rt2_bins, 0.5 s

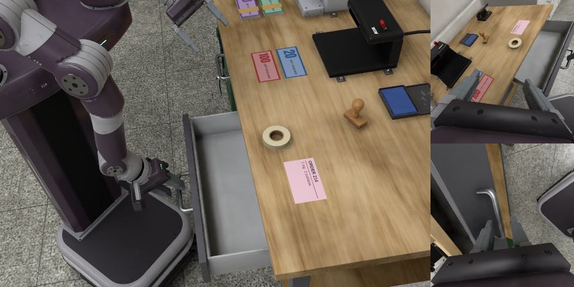R 347 22 747, 27 46 -85, -60 -61 -52, 36. L 249 345 1001, 78 2 -63, -31 -85 -42, 94. Camera 964 -440 1771, -46 48 -75, 79 61 -9

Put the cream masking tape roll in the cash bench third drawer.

0 123 78 174 127 126 128 49 170 133 125 175 150 78 0
